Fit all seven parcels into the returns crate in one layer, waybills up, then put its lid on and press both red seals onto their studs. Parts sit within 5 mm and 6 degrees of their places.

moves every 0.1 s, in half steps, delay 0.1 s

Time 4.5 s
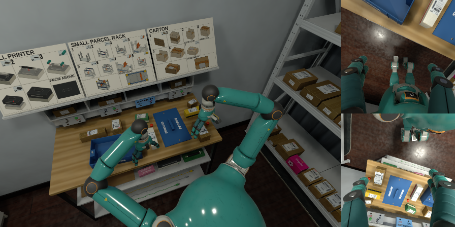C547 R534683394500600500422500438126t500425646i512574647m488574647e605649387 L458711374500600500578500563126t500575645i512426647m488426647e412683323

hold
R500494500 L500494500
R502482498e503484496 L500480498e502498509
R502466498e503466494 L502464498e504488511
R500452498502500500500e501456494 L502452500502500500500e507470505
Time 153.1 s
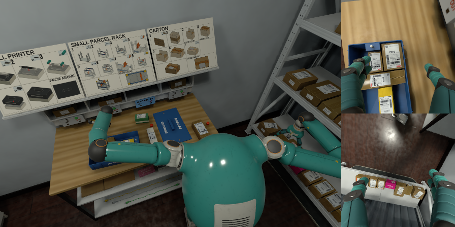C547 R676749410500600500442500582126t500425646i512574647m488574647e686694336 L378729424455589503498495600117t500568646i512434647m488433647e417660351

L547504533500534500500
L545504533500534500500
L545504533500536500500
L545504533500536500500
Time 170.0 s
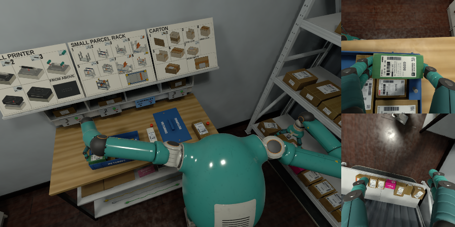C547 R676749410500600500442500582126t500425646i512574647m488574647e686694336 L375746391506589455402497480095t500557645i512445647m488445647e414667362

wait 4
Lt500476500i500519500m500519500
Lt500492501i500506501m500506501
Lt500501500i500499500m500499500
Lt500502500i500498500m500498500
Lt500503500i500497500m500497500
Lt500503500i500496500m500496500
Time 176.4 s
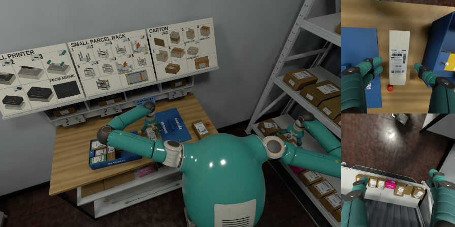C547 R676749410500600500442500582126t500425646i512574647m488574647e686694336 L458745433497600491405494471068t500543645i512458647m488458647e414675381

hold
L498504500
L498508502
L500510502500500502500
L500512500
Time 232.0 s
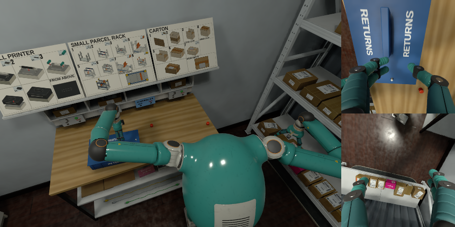C547 R676749410500600500442500582126t500425646i512574647m488574647e686694336 L412734425500600497480503598040t500529645i512473646m488472646e417661353

L558504539500502500500
L558508537
L560510540502502500500
L560510540
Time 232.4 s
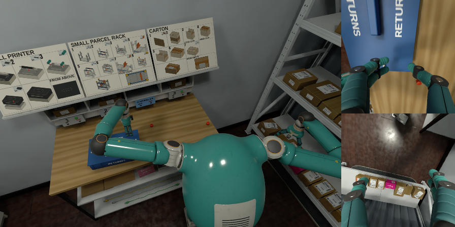C547 R676749410500600500442500582126t500425646i512574647m488574647e686694336 L424735433500600497481503598040t500529645i512473646m488472646e415665362

L558510539500502500500
L557514541500504500500
L555518543
L550520546500502498500e504524564
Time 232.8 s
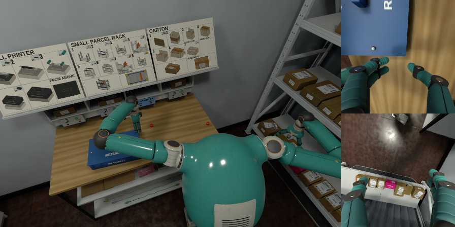C547 R676749410500600500442500582126t500425646i512574647m488574647e686694336 L437737442500600498483502598040t500529645i512473646m488472646e413670373

L546522549500502498500
L541526552500504500500
L537532554
L531534553500502500500
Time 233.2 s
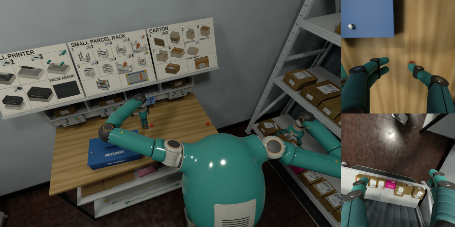C547 R676749410500600500442500582126t500425646i512574647m488574647e686694336 L447742452500600497485503599040t500529645i512473646m488472646e415676386

L525536549
L519536540502502500500
L514534533
L510526524
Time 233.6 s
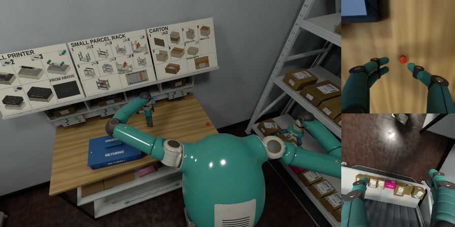C547 R676749410500600500442500582126t500425646i512574647m488574647e686694336 L453750462500600497486503599040t500529645i512473646m488472646e418682398

L505518517
L501508508
hold
L500500500
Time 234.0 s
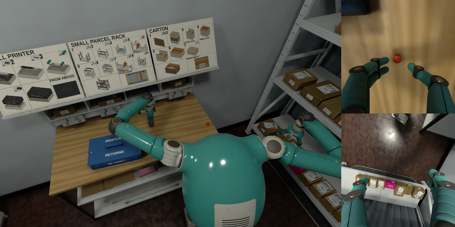C547 R676749410500600500442500582126t500425646i512574647m488574647e686694336 L454754466500600498486502599040t500529645i512473646m488472646e420685402

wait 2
L500502500
L500504500
L500506500
L500510500
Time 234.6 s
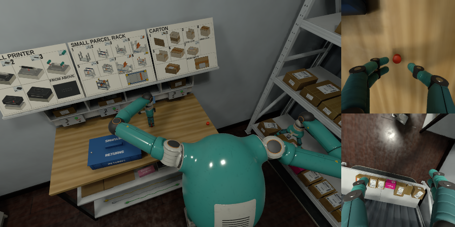C547 R676749410500600500442500582126t500425646i512574647m488574647e686694336 L454755466500600498487502599040t500529645i512473646m488472646e420685402

L500512500
L500512498
L500510498
L500512500
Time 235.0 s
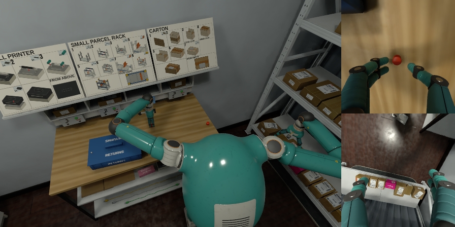C547 R676749410500600500442500582126t500425646i512574647m488574647e686694336 L454757466500600498486502599040t500529645i512473646m488472646e420686402

L500512500
L498512500
L498512500
L498512500
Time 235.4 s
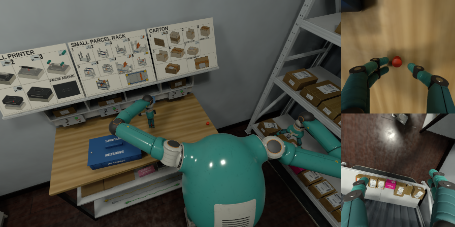C547 R676749410500600500442500582126t500425646i512574647m488574647e686694336 L454759466500600498486502599040t500529645i512473646m488472646e420687402

L500510500
L500510500
hold
L500504500
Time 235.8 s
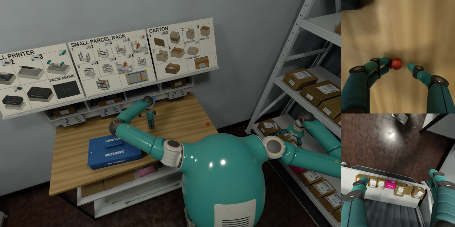C547 R676749410500600500442500582126t500425646i512574647m488574647e686694336 L454762466500600498486502599040t500529645i512473646m488472646e420688402

hold
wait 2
Lt500496500i500504500m500505500
L500500498
Li500504500m500505500
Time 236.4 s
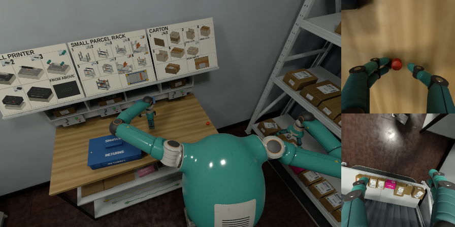C547 R676749410500600500442500582126t500425646i512574647m488574647e686694336 L454762466500600498486502599038t500528645i512473646m488473646e420688402

Lt500496500i500504500m500505500
Li500504500m500505500
Lt500496500i500504500m500505500
Lt500497500i500504500m500505500
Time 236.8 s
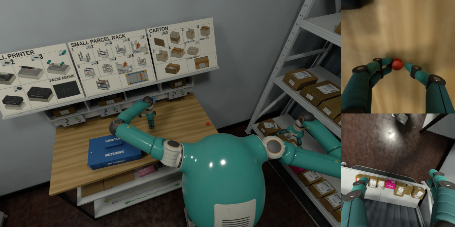C547 R676749410500600500442500582126t500425646i512574647m488574647e686694336 L454762466500600498487502599027t500523645i512478646m488480646e420688402

Lt500497500i500504500m500505500
Lt500497500i500504500m500505500
Lt500497500i500504500m500505500
Lt500497501i500504500m500505500
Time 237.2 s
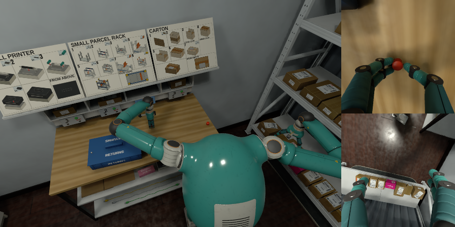C547 R676749410500600500442500582126t500425646i512574647m488574647e686694336 L454762466500600498486502599019t500520645i512483646m488485647e420688402

Lt500501500i500504500m500502500
Lt500496499i500503499m500504499
Lt500488495i500508497m500509496
Lt500481492i500512495m500513494
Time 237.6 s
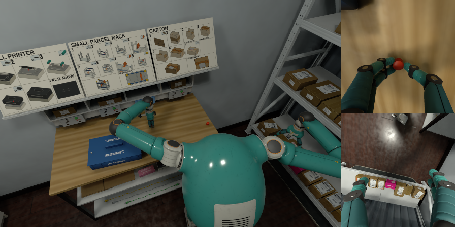C547 R676749410500600500442500582126t500425646i512574647m488574647e686694336 L454762466500600498486502599016t500519645i512485647m488488647e420688402

Lt500482492i500513494m500513494
Lt500482492i500515494m500513494
hold
hold
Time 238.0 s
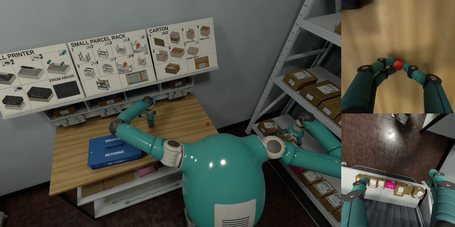C547 R676749410500600500442500582126t500425646i512574647m488574647e686694336 L454762466500600498486502599012t500517644i512485646m488489646e420688402

Lm500513495
hold
hold
hold
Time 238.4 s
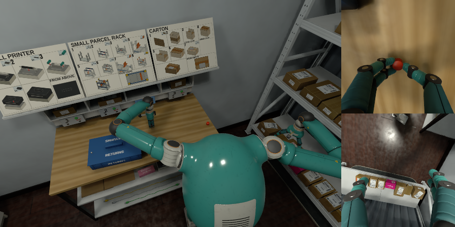C547 R676749410500600500442500582126t500425646i512574647m488574647e686694336 L454762466500600498486502599012t500517644i512486646m488490646e420688402

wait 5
L498492498
L499482494
L498472487
L497466483
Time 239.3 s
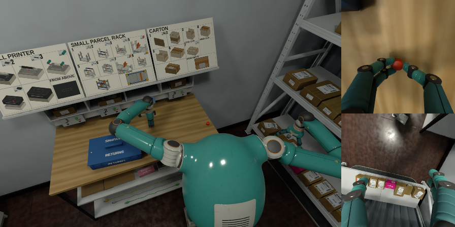C547 R676749410500600500442500582126t500425646i512574647m488574647e686694336 L454760465500600498486502599012t500517644i512486646m488490646e419687402

L494456477
L491450470
L487448463
L483450458
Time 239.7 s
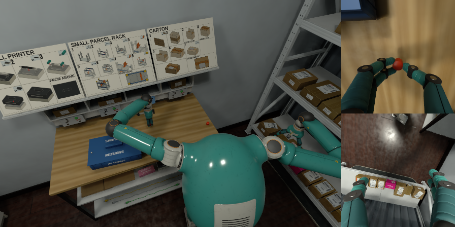C547 R676749410500600500442500582126t500425646i512574647m488574647e686694336 L452751460500600498486502599012t500517644i512486646m488490646e417682396

L480454456
L476458455
L471464458
L465468459498498500500
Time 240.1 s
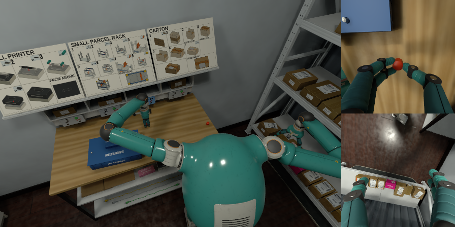C547 R676749410500600500442500582126t500425646i512574647m488574647e686694336 L448741451500600498486502599012t500517644i512486646m488490646e415676386

L457474459
L450480460498498500500
L446484463500496500500
L444486463500496500500
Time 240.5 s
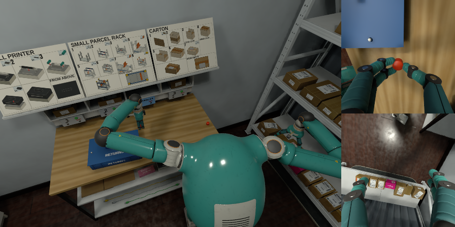C547 R676749410500600500442500582126t500425646i512574647m488574647e686694336 L439735443500600498485502599012t500517644i512486646m488490646e413670374

L442488463500496500500
L441490465500496500500
L443490465500496500500
L443488465500496500500e506488458
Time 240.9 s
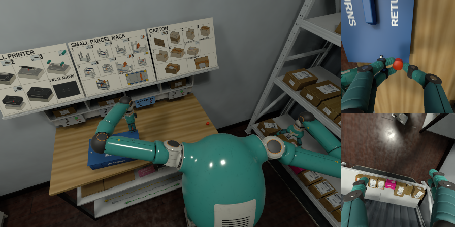C547 R676749410500600500442500582126t500425646i512574647m488574647e686694336 L427733435500600498482502598012t500517644i512486646m488490646e414665363

L443488465
L443488467500496502500
L443492467
L443492469
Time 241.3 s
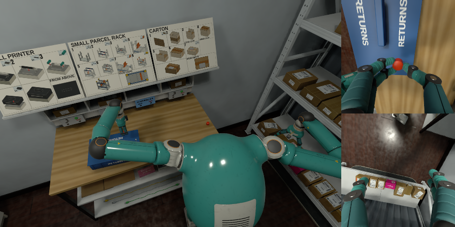C547 R676749410500600500442500582126t500425646i512574647m488574647e686694336 L414730428500600498480502598012t500517644i512486646m488490646e416662355

L441496469500498500500
L441500469
L441502469
L440502471
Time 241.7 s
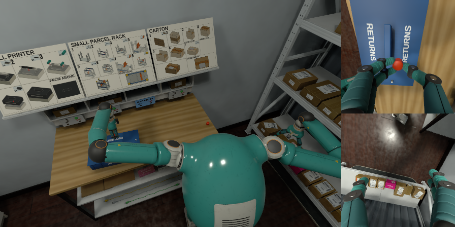C547 R676749410500600500442500582126t500425646i512574647m488574647e686694336 L402729421500600498478502598012t500517644i512486646m488490646e417660350

L439504468
L439504468e499506492
L439504468
L440502471
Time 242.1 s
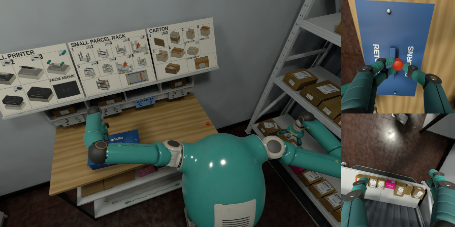C547 R676749410500600500442500582126t500425646i512574647m488574647e686694336 L389730414500600498478502598012t500517644i512486646m488490646e418660348

L440502471
L440504475
L440508475
L444510473
